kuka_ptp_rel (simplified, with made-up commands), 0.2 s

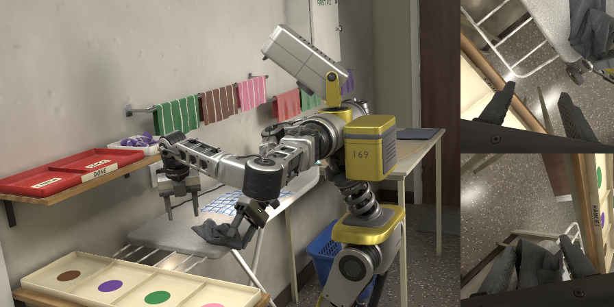R joints 78 -15 -110 98 -149 42 -27, 252 285 897, 16 75 -64, 12 63 77, 60. L joints 94 102 -81 114 102 -92 -36, 314 443 1030, 13 -16 -98, -76 -65 1, 60. Torso joints 420. Base. Camera -568 1483 1513, 55 -80 -24, -84 -54 -10

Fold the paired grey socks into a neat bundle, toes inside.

R: GRIP(20.3)
